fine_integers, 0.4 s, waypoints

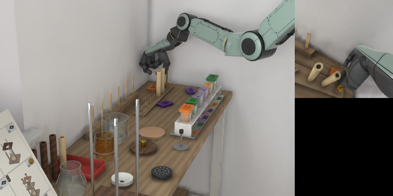R 737 314 61, 2 3 -100, 72 69 3, 6, tips 23 38 129, 24 74 131, 8 52 89, -14 48 80. Base. Camera -1054 955 681, 88 -30 -35, -32 -95 1
73671,31450,6052,12270,28798,507,614,2282,3815,12894,2364,7442,13085,838,5236,8922,-1373,4840,7973,0,0,0

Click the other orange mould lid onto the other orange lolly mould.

73744,31752,668,12268,28789,512,629,2272,3810,12895,2358,7423,13084,836,5242,8939,-1391,4838,7922,10,-1,-4
